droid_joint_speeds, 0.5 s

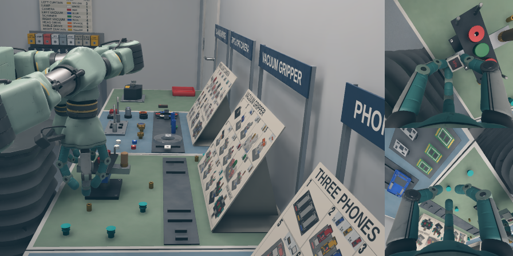R joints 103 59 -88 133 -115 116 113, 354 -255 149, 0 1 -100, -23 97 1, 29, tips 0 -23 146, 20 11 146, -19 12 147. L joints 99 3 -92 130 -123 127 81, 287 37 103, 10 32 -94, 99 -5 9, 22, tips 0 34 149, 9 -6 148, -10 -6 147. Torso joints 330. Base. Camera 504 -1087 523, 8 96 -28, 100 -7 4

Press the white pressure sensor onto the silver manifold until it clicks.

[0.00, 0.00, 0.00, 0.00, 0.00, 0.00, 0.00, 0.79, 0.000, 0.000, 0.000, 0.000, 0.000, 0.000, 0.000, 0.000, 0.000, 0.00, 0.00, 0.00, 0.00, 0.00, 0.00, 0.00, 0.63, 0.000, 0.058, -0.002, 0.021, -0.020, 0.003, -0.029, -0.024, 0.002, 0.000, 0.000, 0.000, 0.000]
